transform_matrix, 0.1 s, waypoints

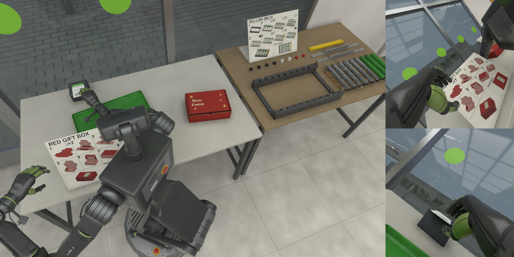R 703 -317 87, 79 -26 -55, 52 -17 83, 31, tips 15 25 124, 21 70 125, 4 72 126, -13 70 122, -27 72 109. L 364 224 291, 8 -61 -79, -11 78 -62, 52, tips 15 -14 124, 21 -81 125, 4 -81 125, -12 -81 122, -27 -83 109. Base. Camera -371 315 1319, 24 -50 -83, -89 -46 2
right matrix: 0.309 0.523 0.794 0.703 0.951 -0.171 -0.257 -0.317 0.001 0.835 -0.550 0.087; gripper: 0.031; thumb: 0.015 0.025 0.124; index: 0.021 0.070 0.125; middle: 0.004 0.072 0.126; ring: -0.013 0.070 0.122; little: -0.027 0.072 0.109
left matrix: -0.991 -0.108 0.084 0.364 -0.137 0.780 -0.611 0.224 0.001 -0.617 -0.787 0.291; gripper: 0.052; thumb: 0.015 -0.014 0.124; index: 0.021 -0.081 0.125; middle: 0.004 -0.081 0.125; ring: -0.012 -0.081 0.122; little: -0.027 -0.083 0.109
base: 0.000 0.000 0.000

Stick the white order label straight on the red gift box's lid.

right matrix: 0.303 0.478 0.825 0.737 0.953 -0.151 -0.262 -0.325 0.000 0.865 -0.501 0.077; gripper: 0.027; thumb: 0.015 0.028 0.123; index: 0.021 0.068 0.125; middle: 0.004 0.069 0.124; ring: -0.013 0.065 0.122; little: -0.027 0.067 0.109
left matrix: -0.990 -0.115 0.082 0.365 -0.141 0.780 -0.610 0.224 0.007 -0.615 -0.789 0.291; thumb: 0.015 -0.013 0.124; index: 0.021 -0.080 0.126; middle: 0.004 -0.080 0.125; ring: -0.012 -0.082 0.122
